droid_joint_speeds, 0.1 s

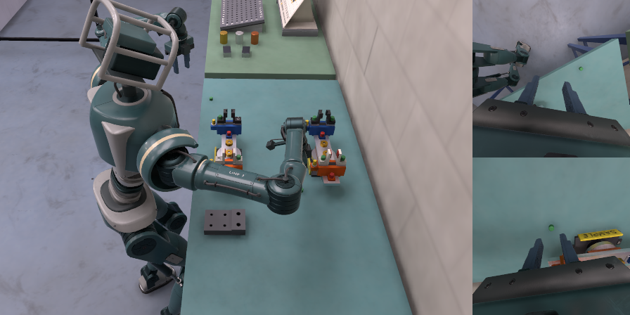R joints 95 56 -99 106 -99 83 -102, 478 -275 101, 15 -8 -98, 45 89 -1, 34. L joints 101 79 -78 123 -75 108 -28, 337 335 230, 1 -1 -100, 96 27 0, 47. Torso joints 405. Base. Camera -212 -964 1110, 38 60 -70, 85 -52 2

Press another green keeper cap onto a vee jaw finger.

[-0.19, 0.09, -0.16, -0.11, -0.21, -0.55, -1.36, 0.69, 0.00, -0.01, 0.00, 0.00, 0.00, 0.00, 0.00, 0.57, -0.001, 0.000, 0.000, 0.00]
